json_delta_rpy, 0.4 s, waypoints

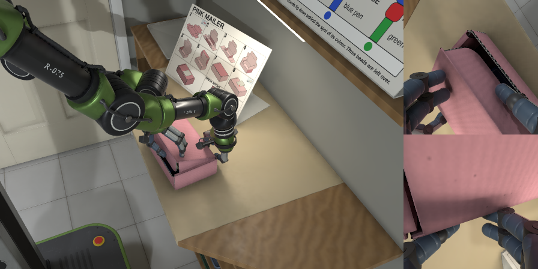R 582 -45 49, 1 47 -88, -10 88 47, 24, tips 0 -22 145, 12 19 146, -12 20 146. L 440 -47 102, 35 -34 -87, -63 61 -49, 54, tips 0 38 145, 12 -37 146, -12 -31 146. Base. Camera 186 -802 961, 30 64 -70, 91 -41 1

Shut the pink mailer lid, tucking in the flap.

{"right": {"position": {"x": -1.3, "y": -0.6, "z": -0.9}, "rotation": {"roll": -0.1, "pitch": 0.0, "yaw": 0.1}, "grip": 0.20, "thumb": {"thumb_x": 0.0, "thumb_y": -0.7, "thumb_z": 0.0}, "index": {"index_x": 0.0, "index_y": 3.0, "index_z": 1.1}, "middle": {"middle_x": 0.0, "middle_y": 0.5, "middle_z": 0.1}}, "left": {"position": {"x": -3.1, "y": -1.0, "z": 1.1}, "rotation": {"roll": 4.2, "pitch": 4.1, "yaw": 3.7}, "grip": 0.31, "thumb": {"thumb_x": 0.0, "thumb_y": -5.3, "thumb_z": -0.8}, "index": {"index_x": 0.0, "index_y": 6.4, "index_z": -0.7}, "middle": {"middle_x": 0.0, "middle_y": 1.3, "middle_z": -0.3}}, "base": {"forward": 0.0, "left": -0.1, "turn_left": 0.0}}
